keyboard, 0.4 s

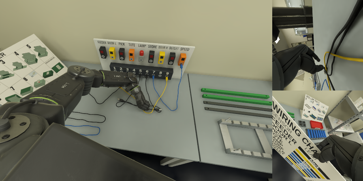R 758 260 -139, -16 98 -10, 80 19 56, 0, tips 12 33 104, 17 43 105, 3 43 104, -10 41 102, -23 41 92. L 73 646 338, 76 64 -10, 11 4 99, 5, tips 13 -26 104, 13 -52 105, 5 -36 62, -8 -34 55, -18 -33 51. Base. Head 23 54. Camera 1532, 0 81 58, 100 0 0

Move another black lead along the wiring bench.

L> d3 f19
